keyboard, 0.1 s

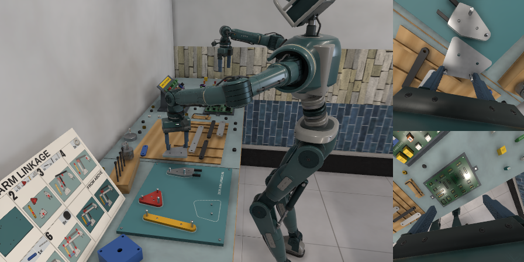R 163 412 1789, 0 100 0, 49 0 87, 110. L -87 574 1099, 0 100 -1, -97 -1 -24, 66. Base. Camera 652, 0 42 91, 100 1 0

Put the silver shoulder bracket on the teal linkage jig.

L> d6 s22 q6 x8
